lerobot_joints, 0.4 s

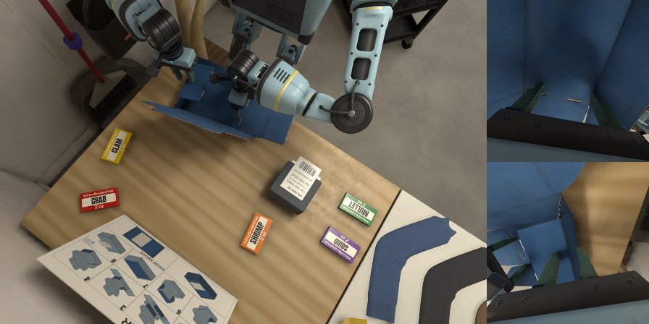R joints 57 35 -57 124 61 -100 64, 346 -114 898, -2 18 -98, 15 -97 -18, 34. L joints 79 26 -98 118 58 -85 15, 303 63 822, 0 0 -100, -99 -15 0, 88. Torso joints 480. Base. Camera 742 265 1766, -27 -10 -96, -48 88 4
{"right_j1.pos": 56.8, "right_j2.pos": 35.0, "right_j3.pos": -57.2, "right_j4.pos": 124.2, "right_j5.pos": 60.7, "right_j6.pos": -100.4, "right_j7.pos": 63.8, "right_grip.pos": 31, "left_j1.pos": 78.6, "left_j2.pos": 25.6, "left_j3.pos": -98.2, "left_j4.pos": 118.4, "left_j5.pos": 58.3, "left_j6.pos": -85.1, "left_j7.pos": 14.7, "left_grip.pos": 80, "t1.pos": 480.3, "forward.pos": 0.0, "left.pos": 0.0, "turn_left.pos": 0.0}

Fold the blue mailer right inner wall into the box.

{"right_j1.pos": 56.8, "right_j2.pos": 34.7, "right_j3.pos": -57.5, "right_j4.pos": 123.4, "right_j5.pos": 60.7, "right_j6.pos": -100.5, "right_j7.pos": 63.5, "right_grip.pos": 31, "left_j1.pos": 79.3, "left_j2.pos": 26.0, "left_j3.pos": -97.6, "left_j4.pos": 118.7, "left_j5.pos": 59.0, "left_j6.pos": -85.4, "left_j7.pos": 14.3, "left_grip.pos": 64, "t1.pos": 480.0, "forward.pos": 0.1, "left.pos": 0.0, "turn_left.pos": 0.0}
